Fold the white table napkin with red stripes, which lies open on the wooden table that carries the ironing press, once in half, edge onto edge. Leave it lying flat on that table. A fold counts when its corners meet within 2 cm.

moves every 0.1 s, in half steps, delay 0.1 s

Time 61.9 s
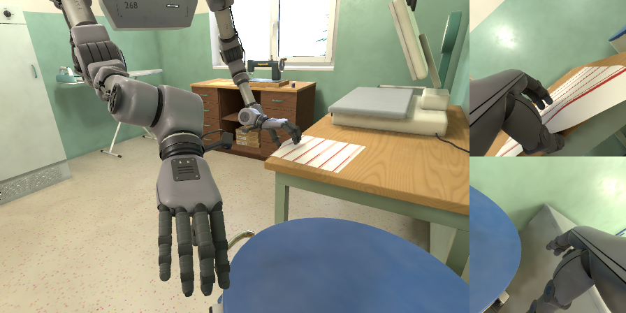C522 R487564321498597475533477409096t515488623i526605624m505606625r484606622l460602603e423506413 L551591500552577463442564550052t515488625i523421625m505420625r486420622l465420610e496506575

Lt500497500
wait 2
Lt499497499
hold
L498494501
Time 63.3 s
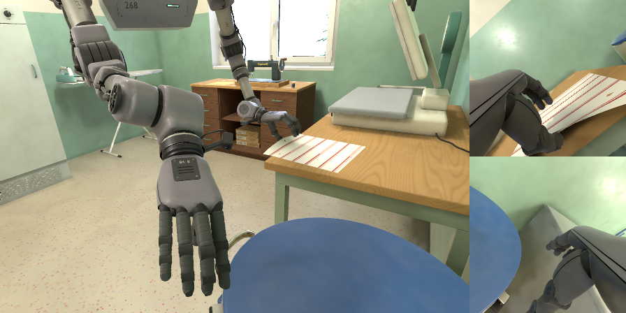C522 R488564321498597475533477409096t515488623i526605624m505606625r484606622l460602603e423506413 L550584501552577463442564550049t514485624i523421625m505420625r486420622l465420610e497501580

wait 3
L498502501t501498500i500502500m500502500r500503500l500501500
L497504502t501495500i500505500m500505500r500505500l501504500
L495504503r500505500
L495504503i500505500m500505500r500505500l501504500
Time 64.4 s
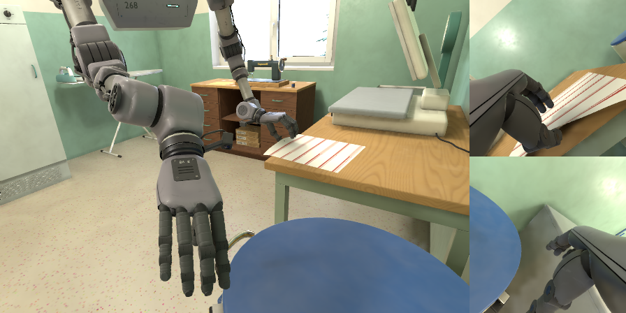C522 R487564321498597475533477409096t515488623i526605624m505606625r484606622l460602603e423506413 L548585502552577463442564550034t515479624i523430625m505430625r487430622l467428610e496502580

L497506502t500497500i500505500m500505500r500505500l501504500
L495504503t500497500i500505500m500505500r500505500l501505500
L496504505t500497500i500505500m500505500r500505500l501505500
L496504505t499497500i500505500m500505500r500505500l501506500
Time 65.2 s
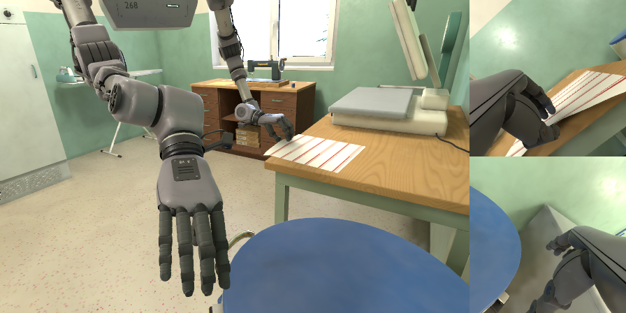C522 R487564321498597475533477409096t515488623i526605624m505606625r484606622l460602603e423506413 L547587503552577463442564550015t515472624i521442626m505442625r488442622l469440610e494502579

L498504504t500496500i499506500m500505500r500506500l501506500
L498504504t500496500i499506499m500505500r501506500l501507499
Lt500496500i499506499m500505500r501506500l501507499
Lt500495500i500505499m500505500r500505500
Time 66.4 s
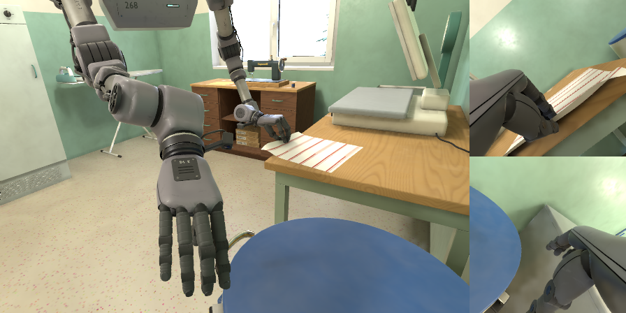C522 R488564321498597475533477409096t515488623i526605624m505606625r484606622l460602603e423506413 L546588504553576463442564550000t515467626i520453625m505452626r489453622l472452609e494503579

hold
hold
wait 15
L502498499t502484495m500504497
L503494498t501490497i500500499m500498499r500495500l499495501
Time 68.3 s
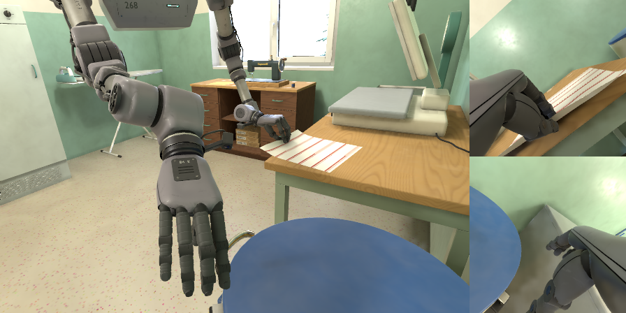C522 R488564321498597475533477409096t515488623i526605624m505606625r484606622l460602603e423506413 L546588504552577463442564550000t515466625i520452625m505452626r489453622l472452609e494503579

L504490495t501500498i501487502m500488499r499490500l497487501
L504490495t500507499i502483501m500486500r498479502l497483501
L497494490t500510500i502482501m500486500r499485500l498489500
L489496485t500508500i501491499m500491500r499492499l499494499
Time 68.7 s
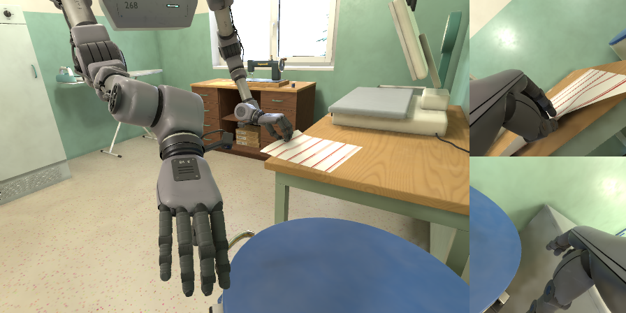C522 R487564321498597475533477409096t515488623i526605624m505606625r484606622l460602603e423506413 L547586503552577463442564550014t515468624i522439626m505440625r488438623l469438610e494502580

L476498475502500499500t500503500i500498499r500498499l499496499
L469500467503500498500
L466500462503500498500r500499500
L466500462503500498500
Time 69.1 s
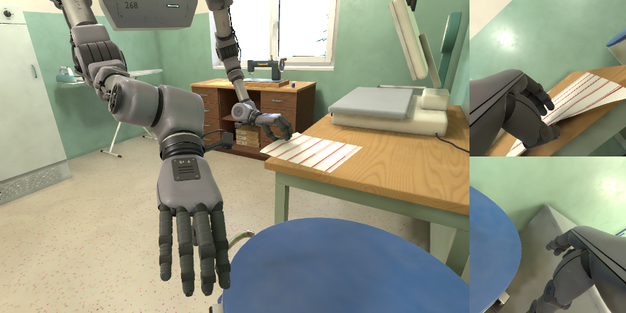C522 R487564321498597475533477409096t515488623i526605624m505606625r484606622l460602603e423506413 L542586498553577464442564551025t515473624i522434625m505434625r487433622l468433609e488505578

L464498463502500496500
L464498463
L464498463502498499500
L467500464503498498500
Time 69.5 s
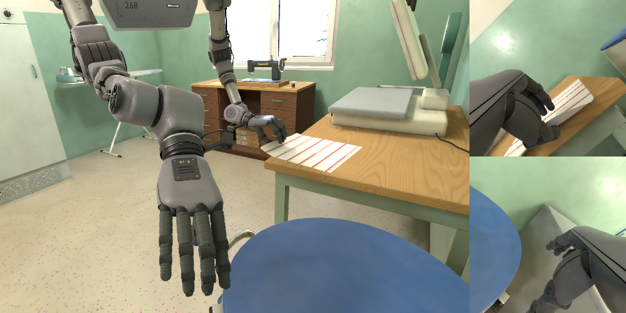C522 R487564321498597475533477409096t515488623i526605624m505606625r484606622l460602603e423506413 L535586490555576465443564552025t515473624i522434625m505434625r487433622l468432609e480508574

L474500471
L482500481
L492498491
hold
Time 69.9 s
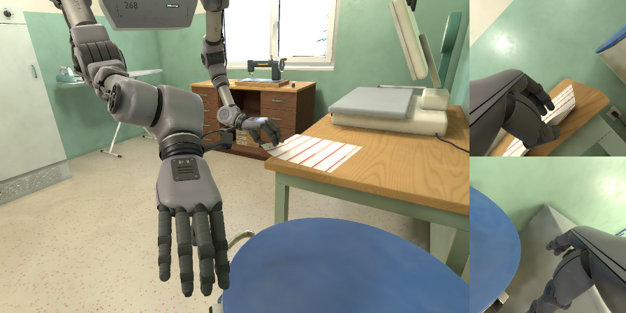C522 R487564321498597475533477409096t515488623i526605624m505606625r484606622l460602603e423506413 L530585485556576467443564552025t515473624i522434625m505434625r487433622l468432609e475510571

hold
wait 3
Li500499500r500501500
L496502505t500496500i500503500m500504500r500504500l501503500
L491502508t500495500i500504500m500505500r500505500l501504500
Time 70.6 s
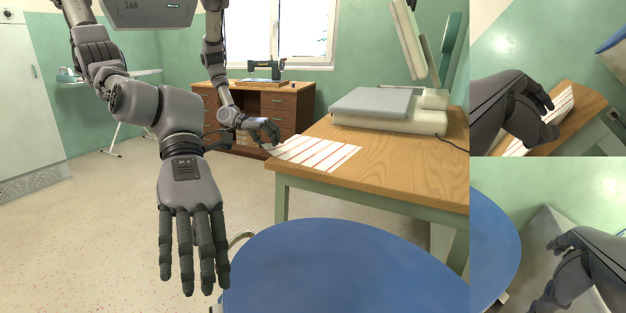C522 R487564321498597475533477409096t515488623i526605624m505606625r484606622l460602603e423506413 L530585485556576467443564552025t515473624i522434625m505434625r487433622l468432609e475510571

L488502512r500505500l501504500
L489502509t500496500i500504500m500505500r500505500l501504500
L492504507t500496500i500504500m500505500r500505500l501504500
L496504505i500504500m500505500r500505500l501504500
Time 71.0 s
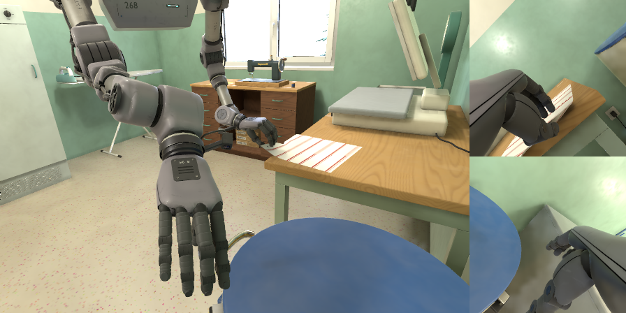C522 R487564321498597475533477409096t515488623i526605624m505606625r484606622l460602603e423506413 L528586487556576467443564552015t515468624i522438625m505439625r488439622l469437609e474509572

L498504504t500496500i500504500m500505500r500506500l501504500
L498504504t500496500i500504500m500505500r500506500l501504500
L497504502t500496500i500504500m500505500r501506500l501504500
Lt500496500i500505500m500505500r501506500l501504500
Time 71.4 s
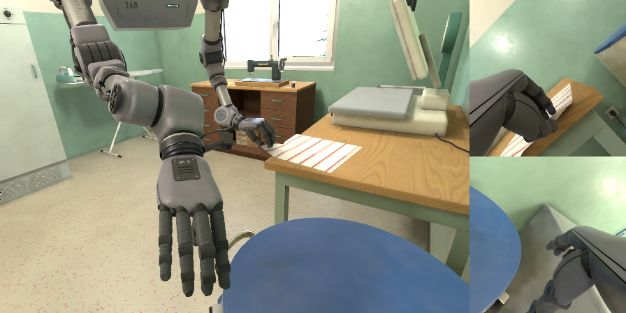C522 R487564321498597475533477409096t515488623i526605624m505606625r484606622l460602603e423506413 L527587488556576467443564552005t515464624i521443625m505445625r489446622l470442609e473509572

Lt500496500i500505500m500505500r500505500l501504500
Lt500496500i500505500m500505500l501504500
Lt500494500i499506499l501504500
Li499506499l501504500
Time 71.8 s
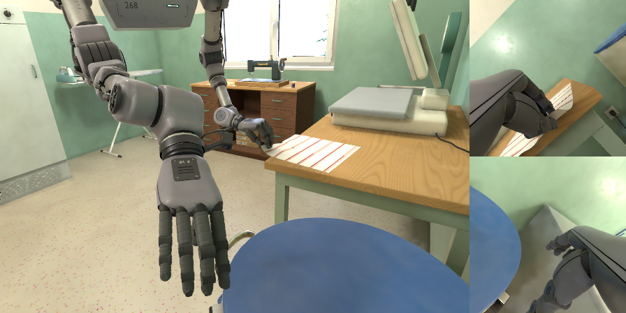C522 R487564321498597475533477409096t515488623i526605624m505606625r484606622l460602603e423506413 L527587488556576467443564552000t515462625i521447626m505450627r489452622l471447609e473509572

Lt501492498m500505498l501504500
Lt501486495i499508497m500507496
Lt501482494i499509497
Lt501482494i499509497m500506497
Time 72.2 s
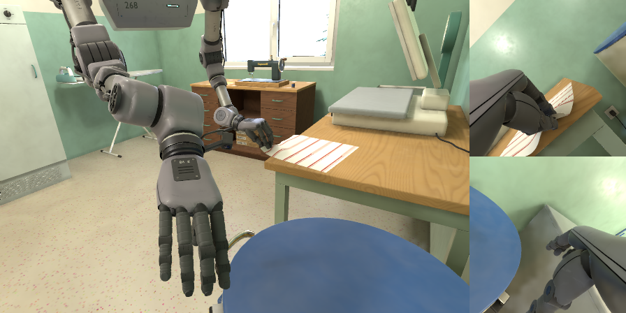C522 R487564321498597475533477409096t515488623i526605624m505606625r484606622l460602603e423506413 L527587488556576467443564552000t515462626i521449626m505451627r489453622l472451609e473509572

hold
hold
hold
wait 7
L499492498505500504500
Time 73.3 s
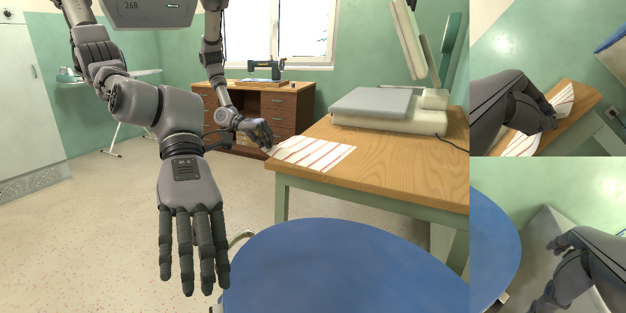C522 R487564321498597475533477409096t515488623i526605624m505606625r484606622l460602603e423506413 L527587488556576467443564552000t515462626i521449626m505451626r489453622l472452609e473509572

L500480496510500508500
L502466492514500515500
L505460488516500519500
L510456485519500521500
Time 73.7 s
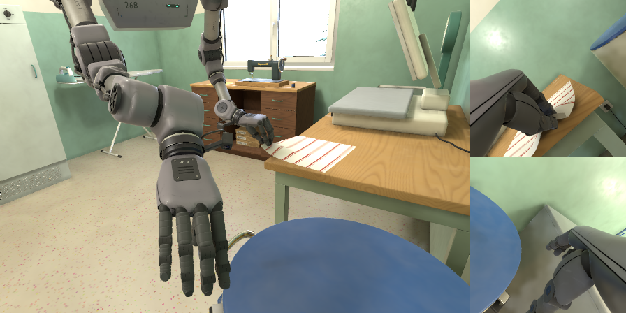C522 R487564321498597475533477409096t515488623i526605624m505606625r484606622l460602603e423506413 L527581487548584474438553557000t515462626i521449626m505451626r489453622l472452609e471506575

L513460483519500521500
L513468486516500519500
L508478490512500512500
L504488495
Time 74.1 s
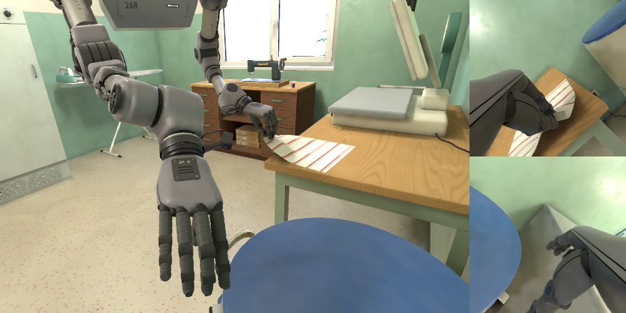C522 R487564321498597475533477409096t515488623i526605624m505606625r484606622l460602603e423506413 L529575484536592484432538563000t515462626i521449626m505451626r489453622l472452609e466505574

L501496497503500501500
hold
hold
hold
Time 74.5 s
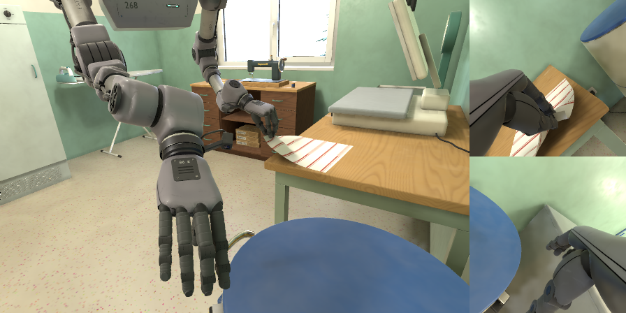C522 R487564321498597475533477409096t515488623i526605624m505606625r484606622l460602603e423506413 L529575484536592485432537563000t515462626i521449626m505451626r489453622l472452609e465506573

hold
hold
hold
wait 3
L508494498498502508500
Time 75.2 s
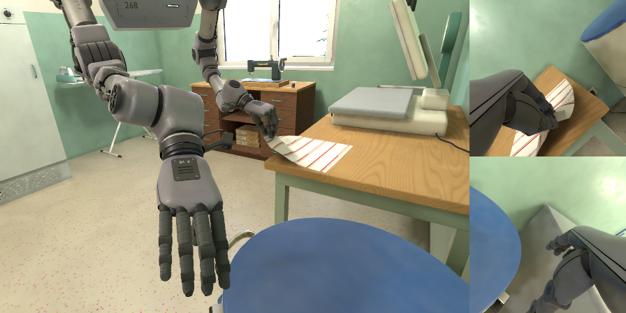C522 R487564321498597475533477409096t515488623i526605624m505606625r484606622l460602603e423506413 L529575484536592485432537563000t515462626i521449626m505451626r489453622l472452609e465506573

L518488494496504516500
L528480493495506524500
L533474490494508529500
L540470486495510535500
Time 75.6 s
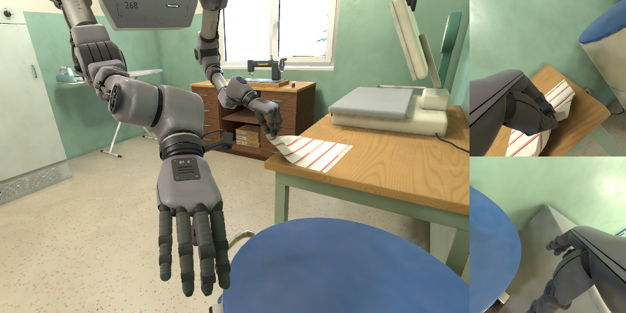C522 R487564321498597475533477409096t515488623i526605624m505606625r484606622l460602603e423506413 L532573483526595482430532564000t515462626i521449626m505451626r489453622l472452609e469506574

L544468484501510537500
L549464481508508537500
L550462478515504538500
L550466475521502536500
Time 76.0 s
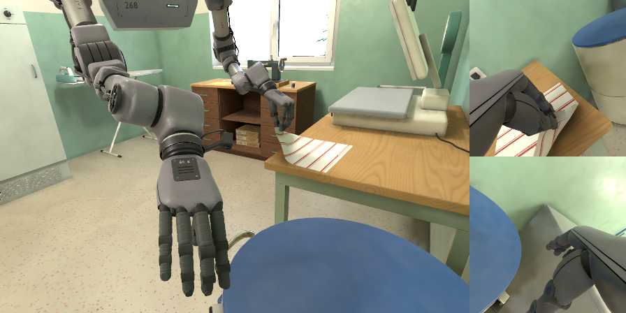C522 R487564321498597475533477409096t515488623i526605624m505606625r484606622l460602603e423506413 L541565479497598482429510569000t515461626i521449626m505451627r489453622l472452609e504500580

L549470473525500532500
L540478477523500524500
L527486479520502518500
L514494487513502511500
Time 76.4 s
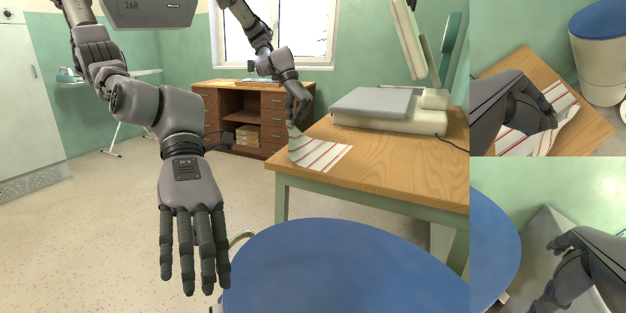C522 R488564321498597475533477409096t515488623i526605624m505606625r484606622l460602603e423506413 L549560475477597497429485569000t515461626i521449626m505451627r489453622l472452609e534489572

hold
L500500500
hold
hold
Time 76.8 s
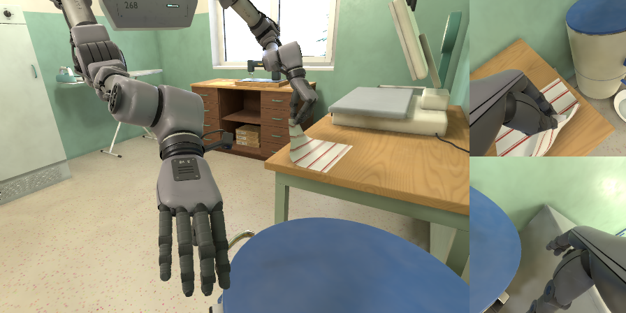C522 R487564321498597475533477409096t515488623i526605624m505606625r484606622l460602603e423506413 L550560474474596502431480569000t515461626i521449626m505451627r489453622l472452609e536489570

hold
hold
hold
hold
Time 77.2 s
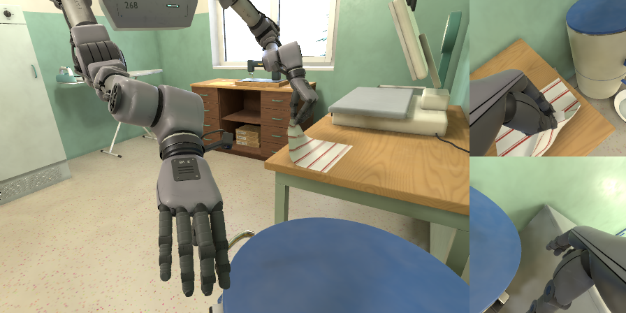C522 R487564321498597475533477409096t515488623i526605624m505606625r484606622l460602603e423506413 L550560474474596502431480569000t514461626i521449626m505451627r489453622l472452609e536489570

hold
hold
hold
hold
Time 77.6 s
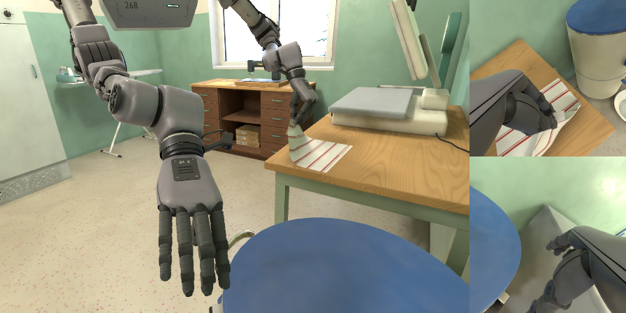C522 R487564321498597475533477409096t515488623i526605624m505606625r484606622l460602603e423506413 L550560474474596502430480569000t514461626i521449626m505451627r489453622l472452609e535490570

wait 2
L517498497497494499500
L534500494495488499500
L551510484505488497500
L552522474517494497500
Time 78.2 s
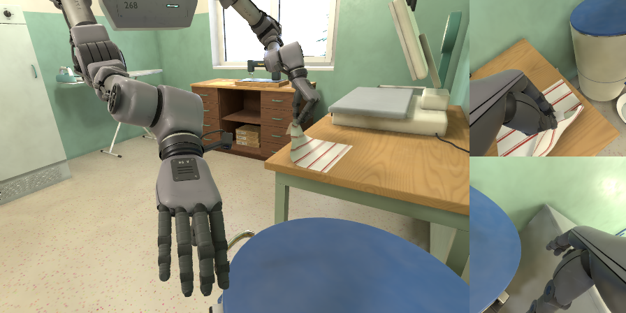C522 R487564321498597475533477409096t515488623i526605624m505606625r484606622l460602603e423506413 L553560473474597499428481567000t514461626i521449626m505451627r489453622l472452609e538487570

L533526469521500500500
L516522477519504501500
L506512490512504500500
hold
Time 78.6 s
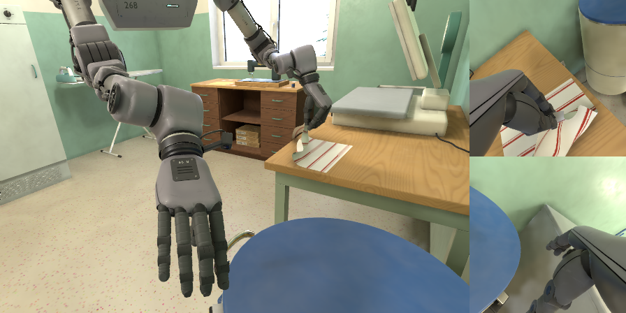C522 R487564321498597475533477409096t515488623i526605624m505606625r484606622l460602603e423506413 L561564469475596510426474563000t514461626i521449626m505451627r489453622l472452609e529507558

L500500500502500499500
hold
hold
hold
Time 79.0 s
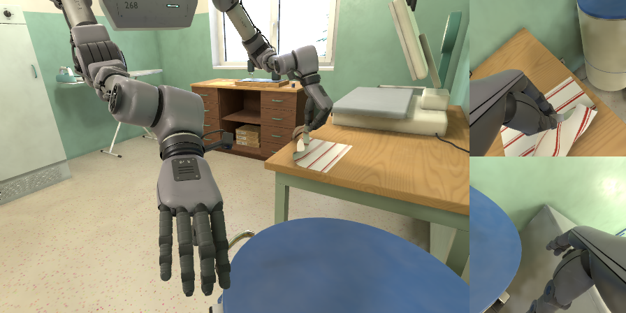C522 R487564321498597475533477409096t515488623i526605624m505606625r484606622l460602603e423506413 L561565468475596512427473563000t514461625i521449626m505451627r489453622l472452609e528510556

hold
hold
hold
hold
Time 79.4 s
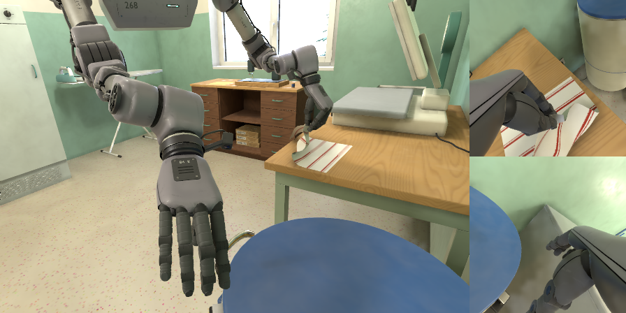C522 R487564321498597475533477409096t515488623i526605624m505606625r484606622l460602603e423506413 L561565468475596512427473563000t514461625i521449626m505451627r489453622l472452609e527510556

hold
hold
hold
hold
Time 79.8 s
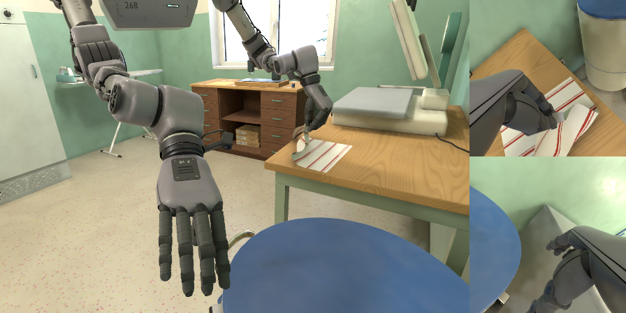C522 R487564321498597475533477409096t515488623i526605624m505606625r484606622l460602603e423506413 L561565468475596512427473563000t514461625i521449626m505451627r489453622l472452609e527510556

hold
hold
hold
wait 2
L503502501502502508500
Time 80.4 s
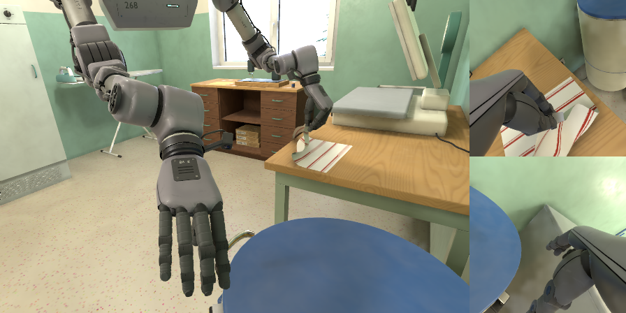C522 R487564321498597475533477409096t515488623i526605624m505606625r484606622l460602603e423506413 L561565468475596512427473563000t514461625i521449626m505451627r489453622l472452609e527510556

L504506500506506515500
L511508498509510523500
L510510497510514529500
L510510497512516532500
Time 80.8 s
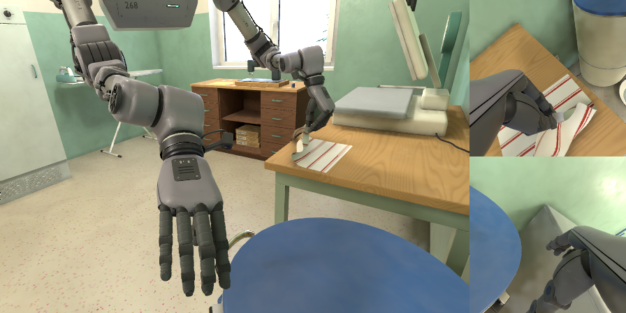C522 R488564321498597475533477409096t515488623i526605624m505606625r484606622l460602603e423506413 L561566468467593517432464564000t514461625i521449626m505451627r489453622l472452609e532508554

L510510494512516532500
L511510491512516532500
L510510489511516531500
L511510487511518531500
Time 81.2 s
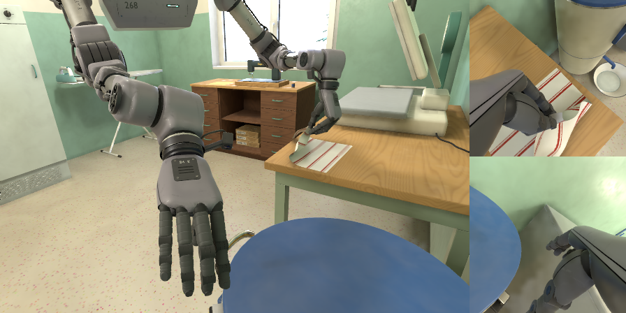C522 R487564321498597475533477409096t515488623i526605624m505606625r484606622l460602603e423506413 L563568468447580530452443567000t514460625i521449626m505451627r489453622l472452609e538511540

L512510481511520531500
L513510471512520528500
L514510464514520524500
L513518455520518514500
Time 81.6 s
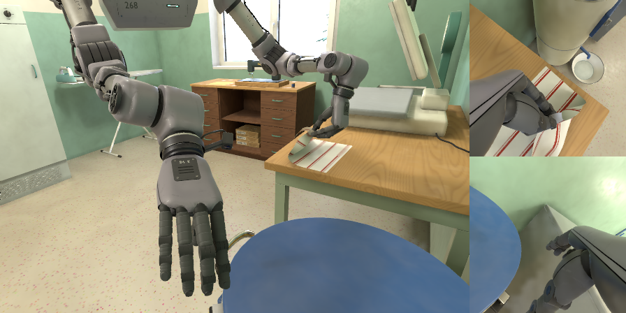C522 R488564321498597475533477409096t515488623i526605624m505606625r484606622l460602603e423506413 L565569465438566542472431567000t513460625i521449626m505450627r489453622l472452609e538515525

L511526452524512502500
L504534456525504488500
L500536468524496477500
L499532482520494475500
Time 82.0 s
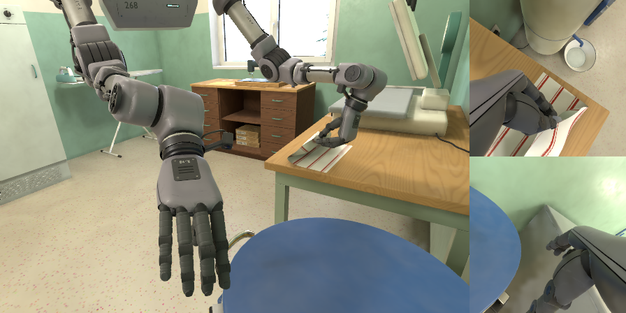C522 R488564321498597475533477409096t515488623i526605624m505606625r484606622l460602603e423506413 L567573456439556556481421558000t513460625i521449626m505450627r489453622l472452609e535516498

L499524491514494480500
L501512495506496487500
L502504499
L501502502501500497500
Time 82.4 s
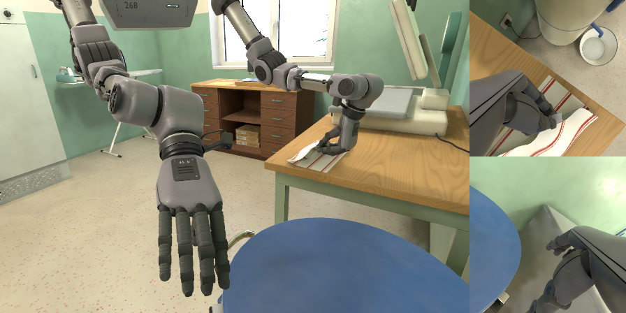C522 R487564321498597475533477409096t515488623i526605624m505606625r484606622l460602603e423506413 L567578453444558559468419549000t513460625i521449626m505450627r489453622l472452609e530518492

hold
L499500498
hold
hold
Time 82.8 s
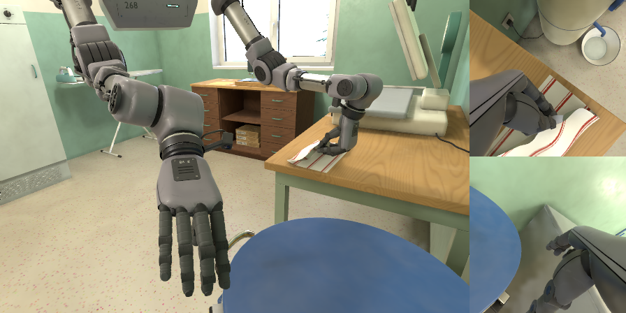C522 R487564321498597475533477409096t515488623i526605624m505606625r484606622l460602603e423506413 L567578453444558559468419549000t513460625i521449626m505450627r489453622l472452609e530518492

hold
hold
hold
hold
hold
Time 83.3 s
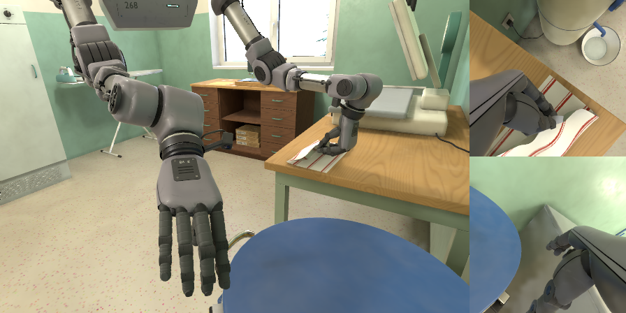C522 R487564321498597475533477409096t515488623i526605624m505606625r484606622l460602603e423506413 L567578453444558559468419549000t513460625i521449626m505450627r489453622l472452609e529518492

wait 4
L500500500500498500500
L502508496503492498500
L505516493505484497500
L505522488506478494500
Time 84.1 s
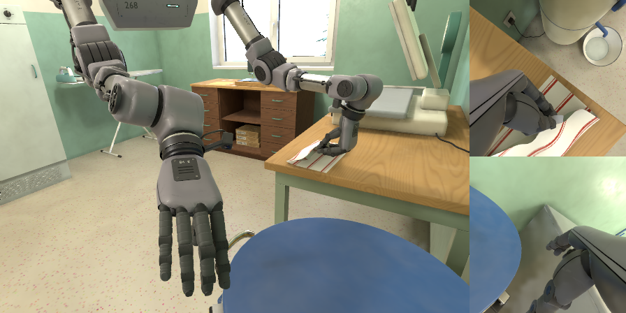C522 R487564321498597475533477409096t515488623i526605624m505606625r484606622l460602603e423506413 L567579453443557558465418546000t513460625i521449626m505450627r489453622l472452609e530518492

L506524490508474493500
L506524490508474493500
L506520490506480494500
L503512494502488496500
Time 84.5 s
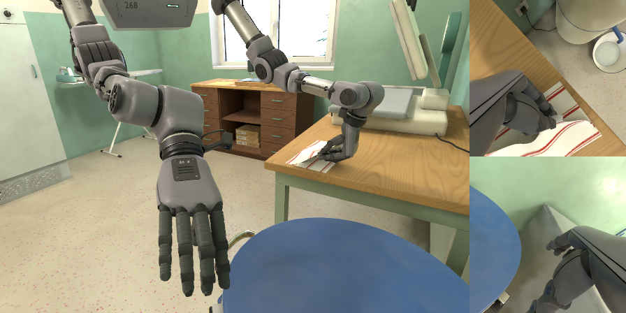C522 R487564321498597475533477409096t515488623i526605624m505606625r484606622l460602603e423506413 L568584450435557550455418535000t513460625i521449626m505450627r489453622l472452609e530516488

hold
hold
hold
hold
hold
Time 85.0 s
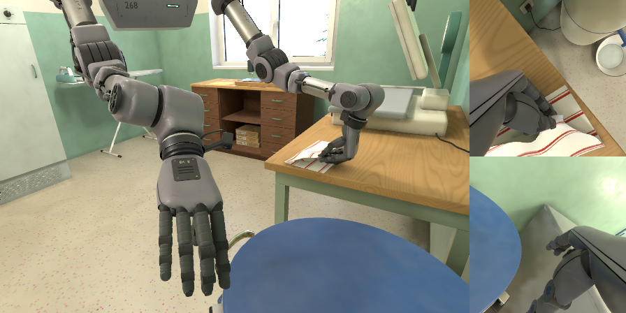C522 R487564321498597475533477409096t515488623i526605624m505606625r484606622l460602603e423506413 L568585450434558548453418533000t513460625i521449626m505450627r489453622l472452609e530516487

hold
hold
hold
hold
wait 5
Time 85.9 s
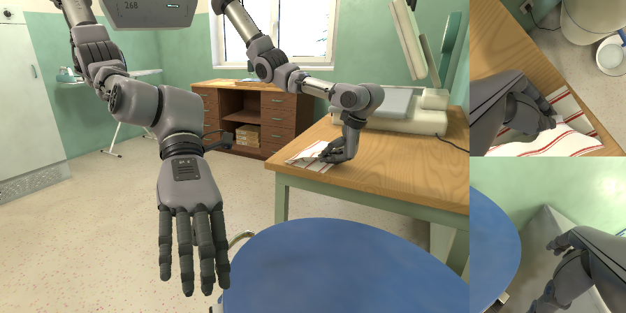C522 R487564321498597475533477409096t515488623i526605624m505606625r484606622l460602603e423506413 L568585450434558549453418533000t513460625i521449626m505450627r489453622l472452609e530516487

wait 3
L501500497
L502500492501500502500
L505500488
L505500488
L504502491
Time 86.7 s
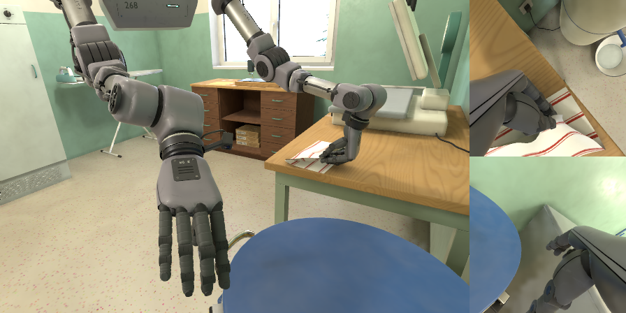C522 R488564321498597475533477409096t515488623i526605624m505606625r484606622l460602603e423506413 L569585448434557549453418533000t513460625i521449626m505450627r489453622l472452609e531514483

L502502492
hold
hold
L500500500
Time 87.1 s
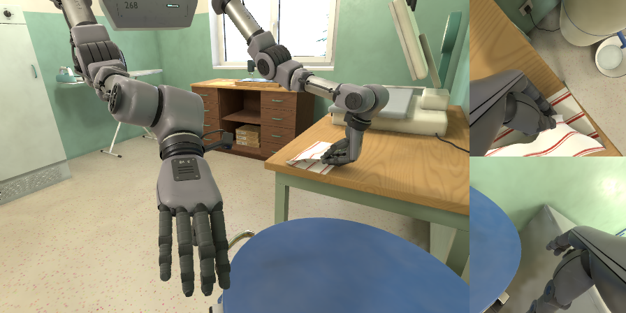C522 R488564321498597475533477409096t515488623i526605624m505606625r484606622l460602603e423506413 L569585447434557549453418533000t513460625i521449626m505450627r489453622l472452609e531513481

hold
hold
hold
hold
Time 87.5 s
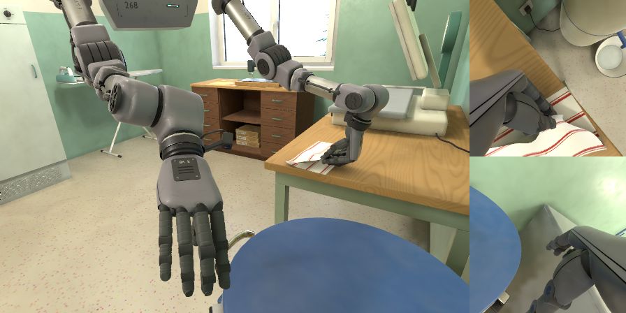C522 R487564321498597475533477409096t515488623i526605624m505606625r484606622l460602603e423506413 L569585447434557549453418533000t513460625i521449626m505450627r489453622l472452609e531513481

hold
hold
hold
hold
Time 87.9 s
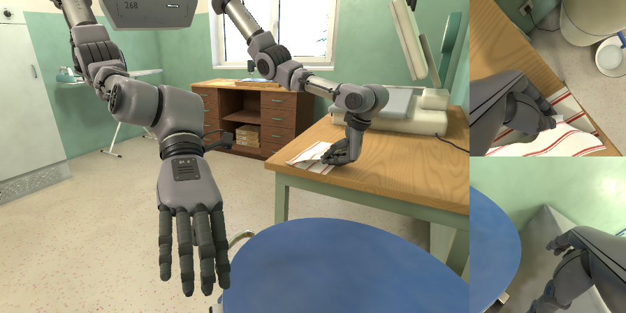C522 R487564321498597475533477409096t515488623i526605624m505606625r484606622l460602603e423506413 L569585447434557549453418533000t513460625i521449626m505450627r489453622l472452609e531513481

hold
hold
hold
hold
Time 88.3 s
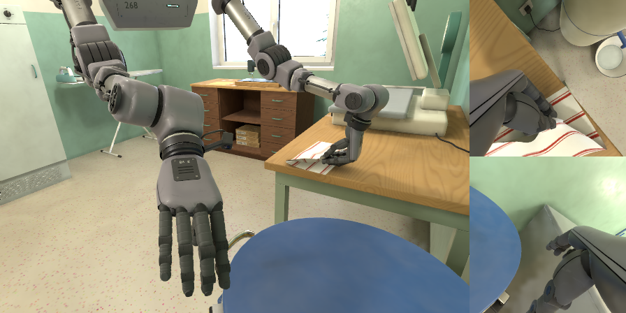C522 R487564321498597475533477409096t515488623i526605624m505606625r484606622l460602603e423506413 L569585447434557549453418533000t513460625i521449626m505451627r489453622l472452609e531513481

hold
hold
hold
hold
